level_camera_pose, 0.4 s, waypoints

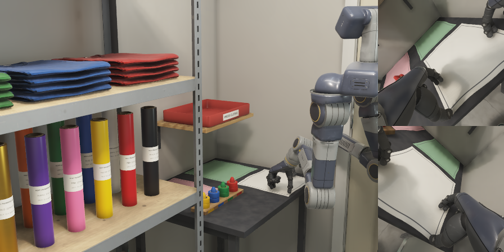R 510 708 2051, 0 100 0, -80 0 60, 68, tips 15 5 125, 24 88 126, 6 89 125, -10 40 65, -21 39 59. L 378 707 1886, 0 100 0, 68 -1 -73, 68, tips 15 -6 124, 23 -88 125, 6 -88 125, -10 -40 66, -22 -39 60. Base. Camera 1490, 0 22 97, 100 2 0
R628677763500600500420500560068t500500500i500500500m500500500r500500500l500500500 L594677721500600500568499427068t500500500i500500500m500500500r500500500l500500500 B500500500

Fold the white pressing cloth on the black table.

R627679763m499499500r500500499l500500499 L594679722500600500568499427068t500500501r500500499l500500499
